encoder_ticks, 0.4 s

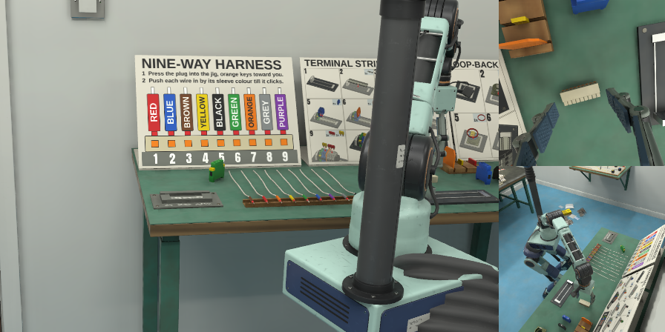R joints 54 49 2 59 -2 73 -127, 412 -508 62, 0 1 -100, -97 26 0, 80. Torso joints 230. Base. Camera -752 818 520, 79 -54 -28, -55 -83 5
2664,2604,2072,2718,2030,2875,600,80,230,0,0,2048

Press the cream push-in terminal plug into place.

2667,2613,2072,2713,2030,2867,596,80,230,0,0,2048
